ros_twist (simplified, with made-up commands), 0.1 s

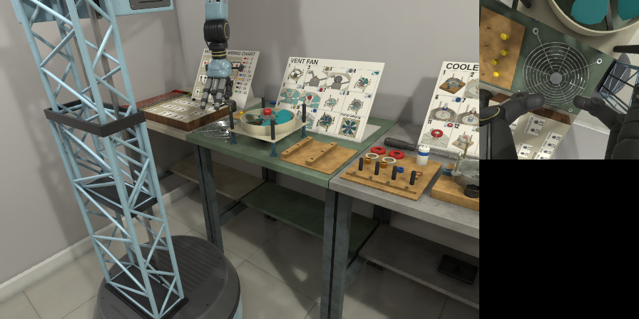R 454 -22 934, -1 0 -100, -96 -28 1, 46, tips 0 -36 158, 30 125 157, 0 33 160, -30 125 156. Camera -541 -924 1322, 68 58 -45, 61 -79 -8

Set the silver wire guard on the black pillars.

twist: {linear: {x: 0.003, y: 0.026, z: -0.179}, angular: {x: 0.00, y: 0.00, z: 0.00}}
gripper: {position: 0.046}
thumb: {thumb_x: 0.000, thumb_y: 0.000, thumb_z: 0.000}
index: {index_x: 0.000, index_y: 0.000, index_z: 0.000}
middle: {middle_x: 0.000, middle_y: 0.000, middle_z: 0.000}
ring: {ring_x: 0.000, ring_y: 0.000, ring_z: 0.000}
